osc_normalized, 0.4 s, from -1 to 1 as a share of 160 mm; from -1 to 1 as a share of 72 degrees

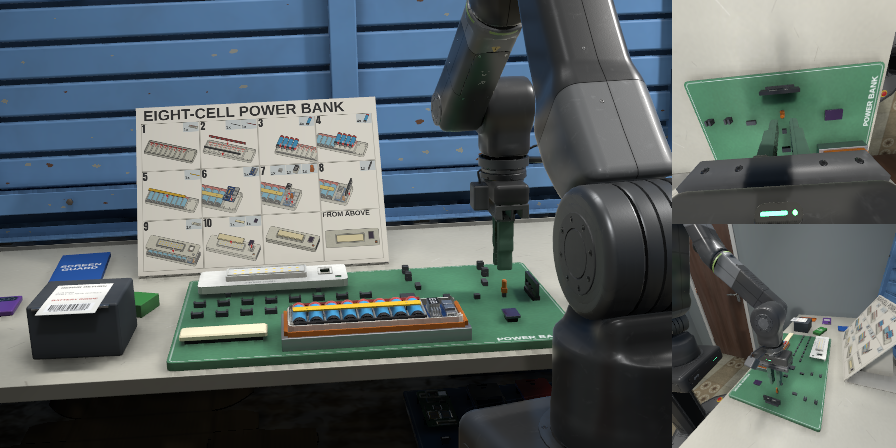R 547 -113 71, 0 0 -100, -97 24 0, 16. Camera -613 470 476, 93 -27 -26, -29 -96 -4

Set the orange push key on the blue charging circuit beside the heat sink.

[0.008, -0.026, -0.070, 0.000, 0.000, 0.000, 0.71]
